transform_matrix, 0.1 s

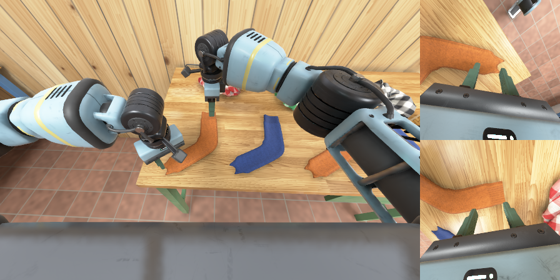R 621 -6 873, -1 0 -100, 100 2 -1, 57. L 405 129 845, 0 0 -100, -57 82 0, 44. Base. Head 0 55. Camera 203 0 1248, 57 0 -82, 0 -100 0
right matrix: -0.015 1.000 -0.006 0.621 1.000 0.015 -0.004 -0.006 -0.003 -0.006 -1.000 0.873; gripper: 0.057
left matrix: -0.820 -0.573 -0.004 0.405 -0.573 0.820 -0.002 0.129 0.004 0.001 -1.000 0.845; gripper: 0.044
base: 0.000 0.000 0.000
head: 0.001 0.960

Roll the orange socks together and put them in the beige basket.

right matrix: -0.015 1.000 -0.005 0.628 1.000 0.015 0.005 0.004 0.005 -0.005 -1.000 0.854; gripper: 0.044
left matrix: -0.820 -0.573 -0.004 0.405 -0.573 0.820 -0.002 0.129 0.004 0.000 -1.000 0.845
